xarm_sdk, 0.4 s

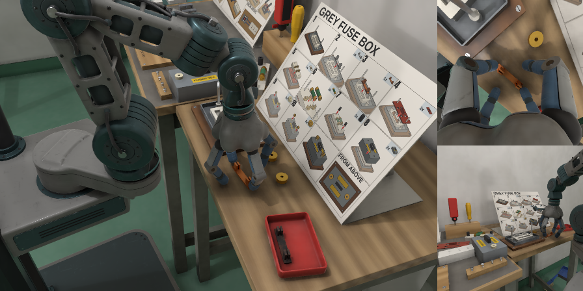R 378 -215 24, 9 -1 -100, -5 -100 0, 71, tips 0 -45 157, 45 0 157, 0 45 157, -45 0 157. Base. Camera 29 -737 633, 37 66 -65, 87 -49 0
arm.set_servo_cartesian([377.9, -215.1, 23.8, 179.8, -5.1, -2.7])
arm.set_gripper_position(378)
arm.move_thumb(0.0, -45.2, 157.0)
arm.move_index(45.1, 0.0, 157.3)
arm.move_middle(0.0, 45.0, 157.1)
arm.move_ring(-44.9, 0.0, 157.1)
base.move(0.0, 0.0, 0.0)

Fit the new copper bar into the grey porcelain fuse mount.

arm.set_servo_cartesian([377.8, -215.1, 22.8, 179.8, -5.1, -2.7])
arm.set_gripper_position(336)
arm.move_thumb(0.0, -40.6, 157.1)
arm.move_index(40.0, 0.0, 157.4)
arm.move_middle(0.0, 41.0, 157.1)
arm.move_ring(-40.8, 0.0, 157.1)
